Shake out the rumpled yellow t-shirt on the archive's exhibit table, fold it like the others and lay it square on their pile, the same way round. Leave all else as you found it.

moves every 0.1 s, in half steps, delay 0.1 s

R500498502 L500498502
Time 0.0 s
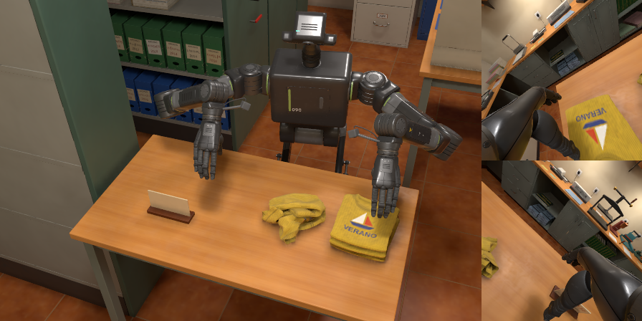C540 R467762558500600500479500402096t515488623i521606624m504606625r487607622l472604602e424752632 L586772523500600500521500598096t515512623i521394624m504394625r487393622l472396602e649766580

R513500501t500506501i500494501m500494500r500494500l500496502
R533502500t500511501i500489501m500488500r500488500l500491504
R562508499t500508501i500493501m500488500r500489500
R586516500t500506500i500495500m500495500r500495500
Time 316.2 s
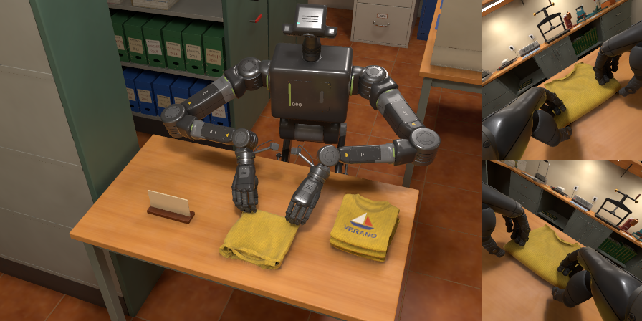C540 R495808557516596477477481404032t515524624i521570625m504570625r488571622l473573609e427774636 L527808545472596494547519586032t515477625i521430626m504430625r488429621l472427609e632765574

R501508498
L500502500
hold
hold
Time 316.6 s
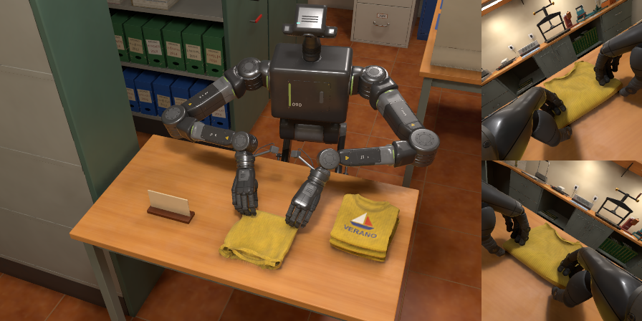C540 R495810556517596477477481404032t515524624i521570625m504570625r488571622l473573609e428775636 L527810543472596494547519586032t515477625i521430626m504430625r488429621l472427609e631766574

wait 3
R500500502 L502500501
R500502502 L502502501
R500504502 L500504502
R500504502 L500506502
R500506502 L500506502
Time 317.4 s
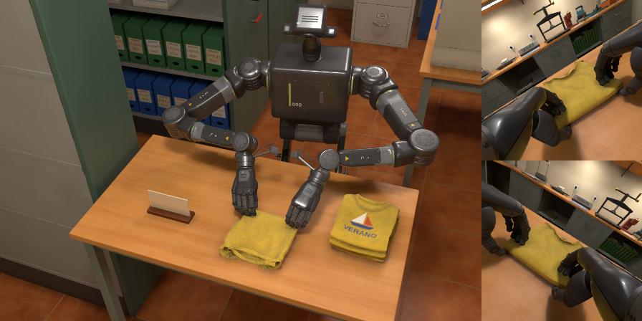C540 R495811556516596477477481404032t515524624i521570625m504570625r488571622l473573609e428775636 L527811543472596494547519586032t515477625i521430626m504430625r488429621l472427609e631767574

R500506502 L502506501
R502506501r500501500 L502504500
R502504501 L500504500
R502506501 L500504502
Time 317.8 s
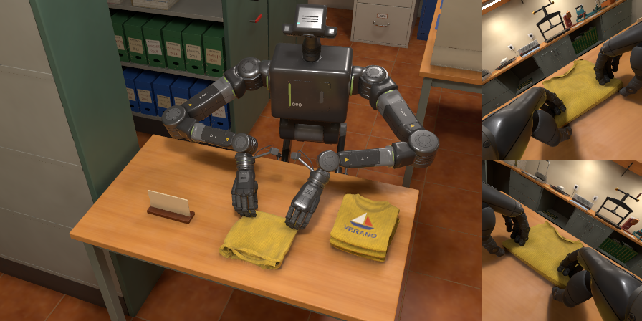C540 R495812556516596477477481404031t515524624i521570625m504570625r488571622l473573609e428776636 L527812543472596494547519586032t515477625i521430626m504430625r488429621l472427609e631768574

R500506502 L500506502m499499500
R500506502 L502506501
R500508502m500501501 L502508501
R500498500 L500498500
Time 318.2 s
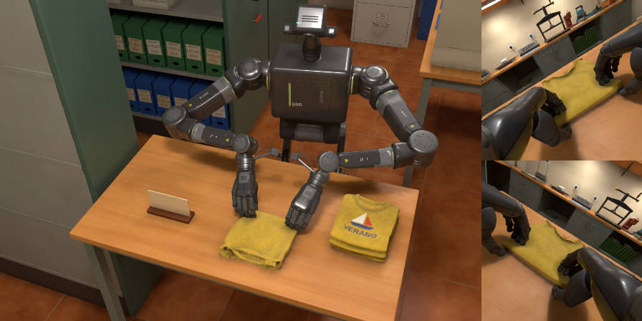C540 R495813556516596477477481405031t515524624i521570625m504570625r488571622l473573609e428776636 L527813543472596494547519586032t515477625i521430625m504430625r488429621l472427609e631768575

L500498500
Rt500499500
hold
Rm499502501r499500500
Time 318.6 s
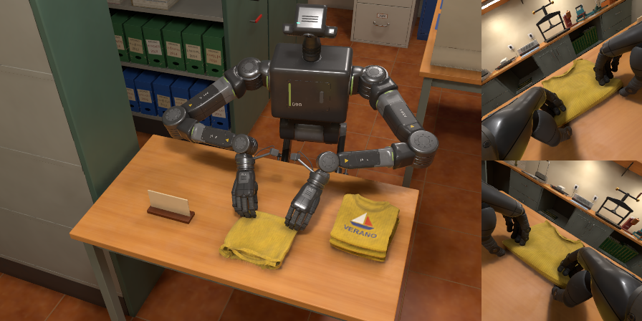C540 R495813556516596477477481404031t515524624i521570625m504570625r488571622l473573609e428776636 L526813543472596494547519586032t515477625i521429625m504430625r488429621l472427609e631768574

L502498501
L502500501m500499501
R502502501 L500502500
Rr500499500
R502504500 L500504500
Rm500502500
hold
Rr501500500
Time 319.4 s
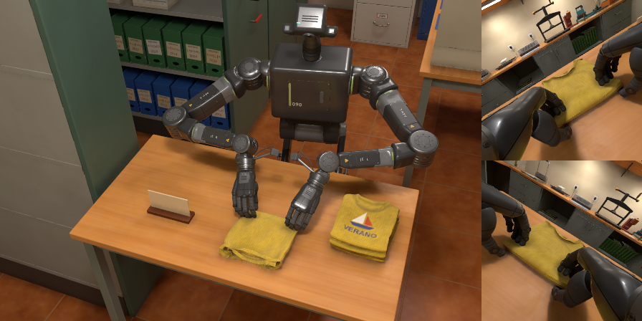C540 R495813556516596477477481405032t515523624i521570625m504570625r487571621l473573609e428777636 L527813543472596494547519586032t515477625i521429625m504430625r488429621l472427609e631768575

Lm501499501
hold
Rm501502501
Lm500499500
hold
Lm499499500
hold
Rm499502501 Lt500500499
Rt500501500m499501501l500499500 Lt500498499i500502500m500501500l500501500
Rt500504500i500496500m500496500r500495500l500495500 L500504500t500495500i500505500m500505500r500504500l500505500
R501502498 L498504499t500497500i500505500
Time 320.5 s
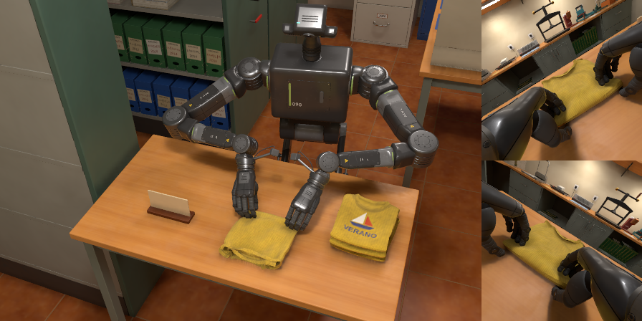C540 R495813556516596477477481405032t515523624i521570625m504570625r488571621l473572609e428777636 L526813543472596494547519586031t515476624i521430626m504430625r488429621l472428609e631768574

R501502496t500504500i500496500m500496500l500495500 L497502497t500497501i500506500r500504500l500505500
R501502496t500504500i500495500m500496500r500495500l500495500 L498502499t500497500i500506500m500505500r500504500l500505500
R501502498m500496500r500495500 L498502499t500496500i500506499r500504500l500505500
R501504498t500503500i500495500m500496501l500495500 L498502499t500495500i500507500m500504501r500504500l500505500
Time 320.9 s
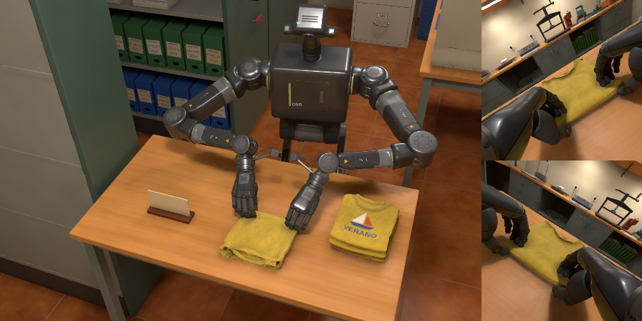C540 R495813555516596477477481405023t515528624i521565625m504566625r488566621l472567609e428777636 L526813542472596494547519586022t515472624i521436626m504435625r488434621l472433609e630768574

R501504496t500504500i500495500m500497501r500495500l500496500 L497504497m500504500r500504500l500505500
R501504496i500495500m500496501r500495500l500496500 L497504497t500496500i500506500m500504500r500504500l500505500
R501504496t500504500i500495500m500496500r500495500l500496500 Lt500495500i500508499m500505500r500504500l500505500
R501504498t500505500i500494500m500495500r500495500l500496500 L498504499t500495500r500504500l500505500
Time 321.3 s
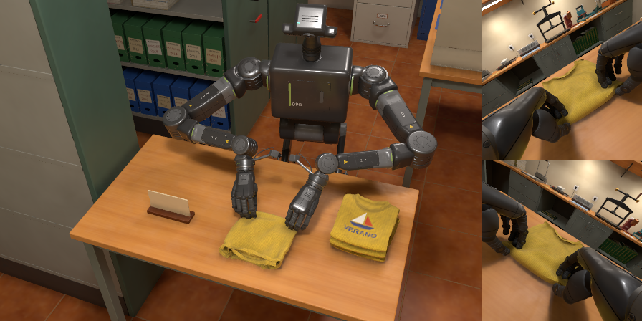C540 R495813554516596477477481405014t515531625i521559626m504561625r488561622l472561609e428777635 L525813541472596494547519586012t515468625i521442626m504440625r488440621l472441609e630768574

R501504496t500506500i500494500m500495500r500495500l500496500 L497506497t500494499i500508499m500504500r500504500l500505500
R501506496t499507499i500493499r500495500l500495500 L497506497t500492499i500507499m500499500r500504500l501505500
Rt499502499i500493499m500495500r500495500l500495500 Lt499496499i500507498r500504500l501505500
R500506500i500493498m500495500r500494500l500495500 L498504500t500484495i499508496m500502499r500507500
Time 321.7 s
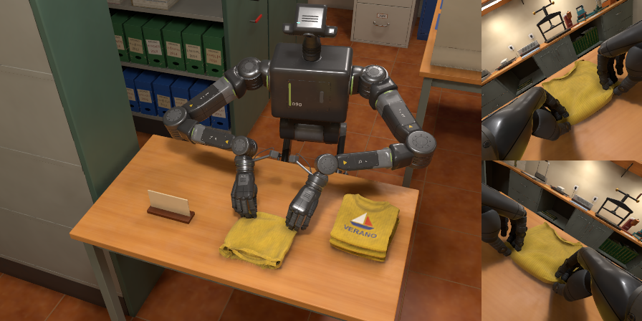C540 R495812552516596477477481405007t516533625i521554626m504556625r488556622l472555609e429776635 L525813540472596494547519586008t516467626i522448626m504442624r488445621l472447609e629768574

R500506502i500493499m500495500r500494500l500495500 Lt503468486i498517492m500508498
Rm500494500r500494499 L500504500t506454475i497524488m500512496r500505500
Rm500494499r500494499 Lt506455474i498526487m500511496
R501506504t500515496i499493498m500495498r500497499 Li501527486
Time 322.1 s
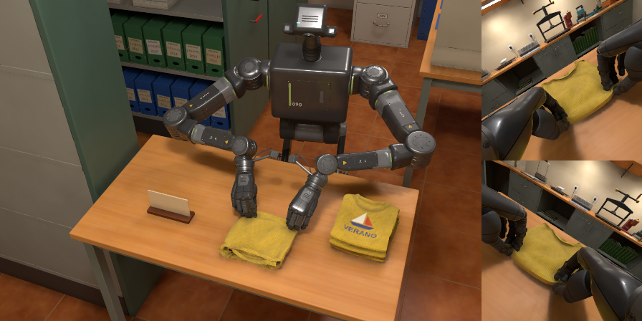C540 R495812552516596477477480405006t516530625i522549625m504553626r487552623l472550609e429776635 L524813540472596494547519586002t515463624i517447626m504446623r488450622l473450609e629768574

Rt503533487i498486493m500491494r501495498 Lt506457474i498529486m501509496r500503500l500501500
Rt505546476i497478488m501487492r502493497 Li497529485
Rt506545475i497475487 Lm501509496
Rt506543475i498474486 Lt505457474i496529485l500501500
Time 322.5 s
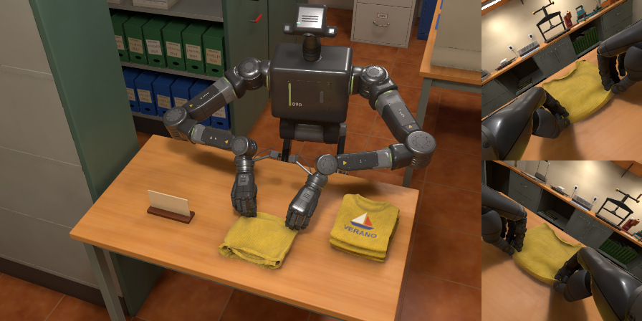C540 R495812552516596477477481404000t516536624i520550626m502550625r488546621l472549609e429776635 L525813540472596494547519586000t517462624i522447627m504447623r487452622l473450609e629768574

Rt506543475i497473485m503488494
hold
Ri496473485
Rm500487493
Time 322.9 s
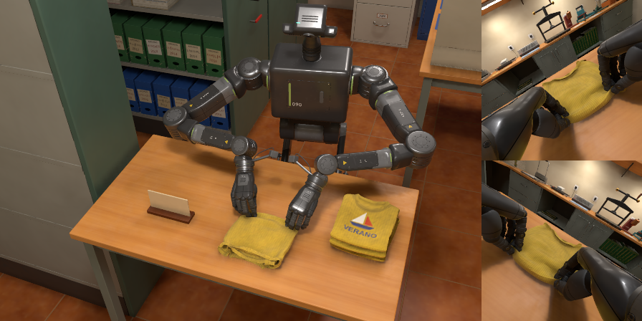C540 R495812552516596477477481404000t516537624i522550626m505550625r489544620l472549609e429776635 L525813540472596494547519586000t517461624i522447627m504447624r487452622l473451609e629768574

hold
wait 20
R500500502 L500500502
R500494502 L500492502501500498500
R500482502502500500500 L502480501
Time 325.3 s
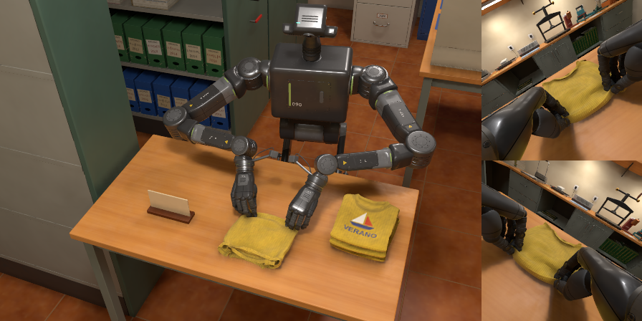C540 R495812552516596477477481404000t517537624i522550626m505550625r489543620l472549609e429776635 L525813540472596494547519586000t517461624i522446627m504447624r487452622l473451609e629768574

R500472502502500500500 L502468500501502498500
R500462502504500499500 L502460500
R500458502 L500458500504502499500
R500458500504500499500 L500458498504500499500
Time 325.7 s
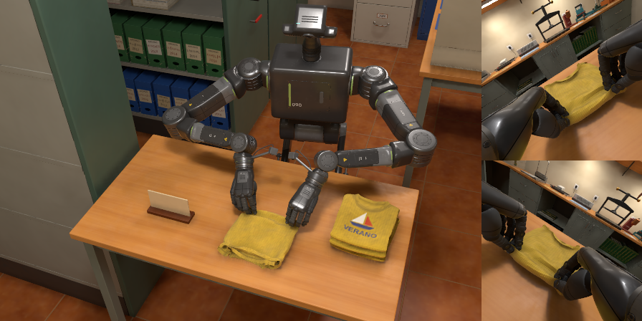C540 R494807553517596479477483404000t516537624i522550626m505550625r489543619l472549609e428773634 L525807540474596495548517586000t517461624i522446627m504447624r487453622l473451609e629764573

R497456497 L499456496503500497500
R496458493504500499500t505543474m500486492 L498456492503500497500
R496458491504498499500 L498458492503502497500e492468494
R496460491506498501500 L498460490504502499500e495468495
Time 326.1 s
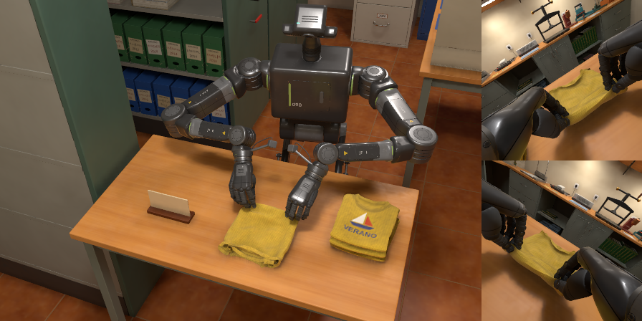C540 R494799552518597481477486404000t516538624i522550626m505550625r489543619l472549609e428770632 L524799539475597498549514586000t517461624i522446627m504447624r487453622l473451609e627759572

R496464491 L498464490504502499500
R496468493502500500500t506542475 L498470490
R499478494502500500500 L499478494501500498500
L500488498
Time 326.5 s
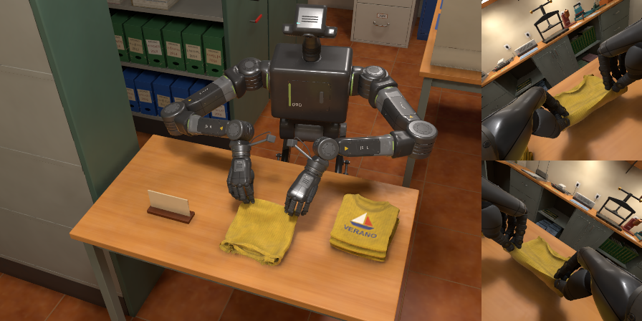C540 R493793550518597484478488403000t516538624i522550626m505550626r489543619l472549609e429767630 L524793537476597500550512586000t517461624i522446627m504447624r487453622l473451609e626755571

R500494500
R500498502
hold
L502498501
hold
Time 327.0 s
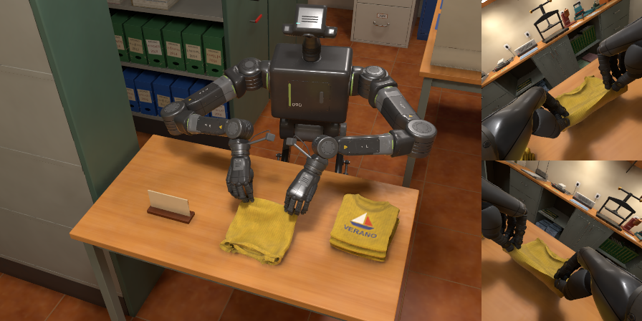C540 R493792549518597484478489403000t516539624i522550626m505550626r489543619l472549609e429766629 L524792537477597500550511586000t517461624i522446627m504447624r487453622l473451609e626754571

hold
hold
L502500501
hold
L502498501
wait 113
R499488496 L499490496
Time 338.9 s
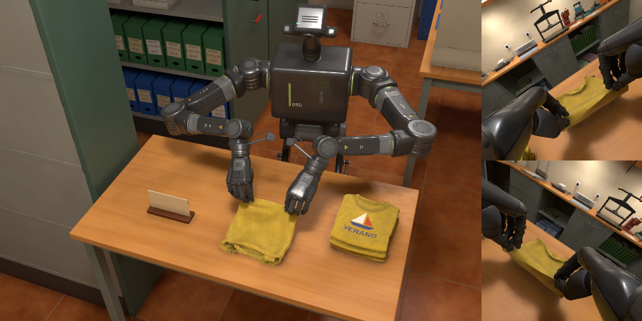C540 R493792549518597484478489403000t515539624i522550626m505550626r489543619l472549609e429766629 L524792537477597500550511586000t517461624i522446627m504447624r487453622l473451609e626754571

R495478489502498500500e501484494 L496478491502500500500
R491462480e503474487 L491462482
R488454476504498501500 L490452476503502497500
R490444474504498501500 L490446474
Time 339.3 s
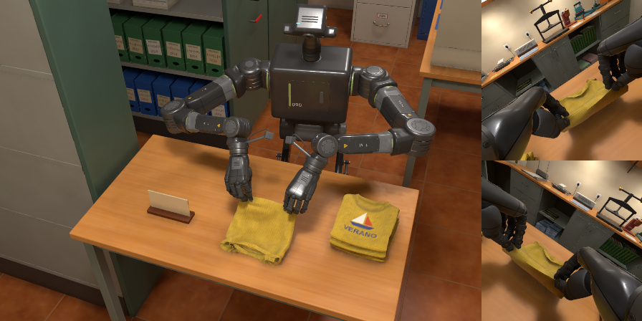C540 R491787546518597486479490403000t515539624i522550626m505550626r489543619l472549609e429762627 L522787533477597502550510586000t517461624i522446627m504447624r487453622l473451609e623751570

R492438475506498501500 L490438476503502495500
R495436481 L493436481503502497500
R496434484504498499500 L496434484505502497500
R499432488506498499500 L499432488505502497500e480460501
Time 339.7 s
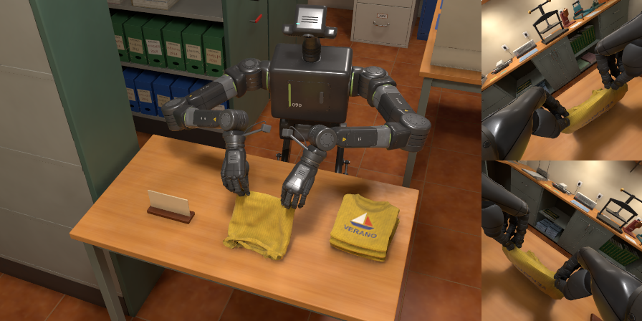C540 R489775542518598490480493402000t515539624i522550626m505550626r489543619l472549609e432757623 L521775529480598505551506586000t517461624i522446627m504447624r487453622l473451609e618745569

R502428491508498498500 L502428491505500497500
R504426493508500498500 L506426492505500497500
R507430494506500499500 L507432494508500498500
R511438495504500499500 L511438495506500499500
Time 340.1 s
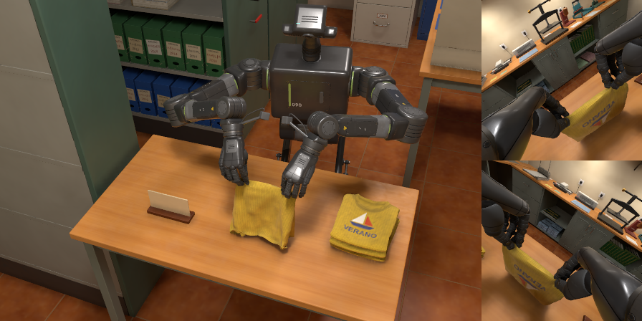C540 R490763540519598494480498402000t515539624i522550625m505550626r489543619l472549609e435751619 L521763527482598508552502586000t517461624i522446627m504447624r487453622l473451609e615739570

R516446498504500499500 L516448498504500499500
R526454504 L526452504502502500500
R537458508502502500500e522470482 L537458508
R550460512e526470479 L550460512
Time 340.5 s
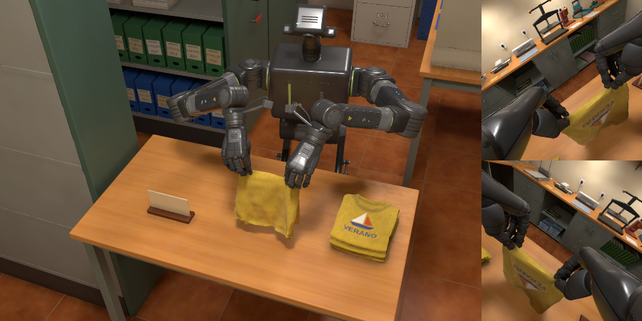C540 R494752540520598496480501402000t515539624i522550625m505550626r489543619l472549609e440744614 L525753527483598511552499585000t517461624i522446627m504447624r487453622l473451609e616733571

R561464516500502500500e528474479 L559464514
R568472518e533478475 L568472516500502500500
R568476518 L566476517
R556484517 L555484515
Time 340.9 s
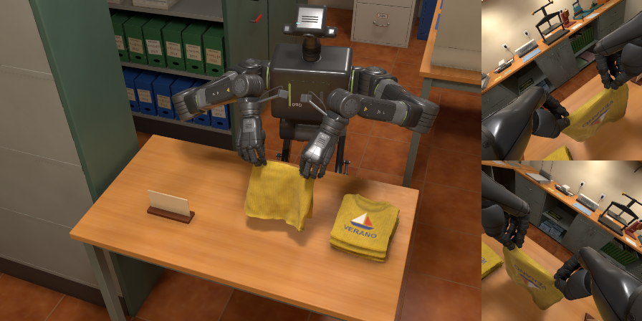C540 R505747542520598496479501402000t515539624i522550625m505550626r489543619l472549609e444740611 L536747529482598511553500585000t517461624i522446627m504447624r487453622l473451609e623732572

R541490515 L540490513
R521494509 L523494509
hold
hold
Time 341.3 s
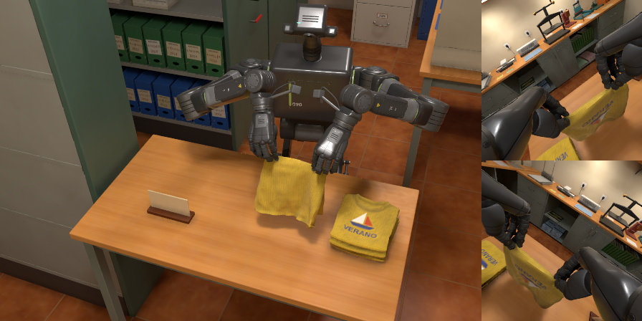C540 R512746545520598496479501402000t515539624i522550625m505550626r489543619l472549609e449737608 L543746531482598511553500585000t517461624i522446627m504447624r487453622l473451609e630733574

hold
hold
hold
R499498502 L499496502
